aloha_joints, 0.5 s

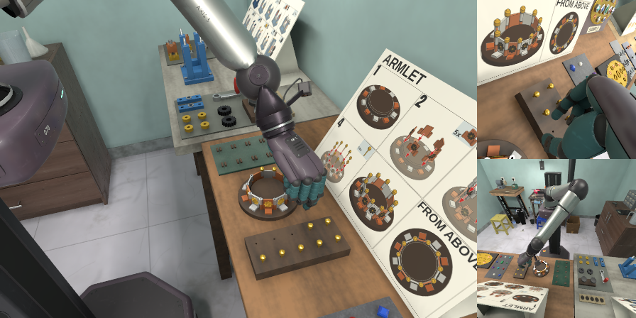R joints -35 72 -47 99 27 16 51, 541 -107 73, -10 -4 -99, 46 -89 -1, 11, tips 16 29 124, 15 65 125, 7 44 74, -10 40 66, -21 39 60. Torso joints 808. Base. Camera 357 -486 525, 15 75 -64, 97 -24 -7
[-0.611, 1.262, -0.823, 1.728, 0.474, 0.286, 0.899, 0.11, 0.016, 0.029, 0.124, 0.015, 0.065, 0.125, 0.007, 0.044, 0.074, -0.010, 0.040, 0.066, -0.021, 0.039, 0.060, 0.808, 0.000, 0.000, 0.000]

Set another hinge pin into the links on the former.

[-0.451, 1.250, -0.716, 1.719, 0.420, 0.093, 0.744, 0.11, 0.016, 0.029, 0.125, 0.015, 0.066, 0.125, 0.007, 0.044, 0.074, -0.010, 0.040, 0.066, -0.022, 0.039, 0.060, 0.808, 0.000, 0.000, 0.000]
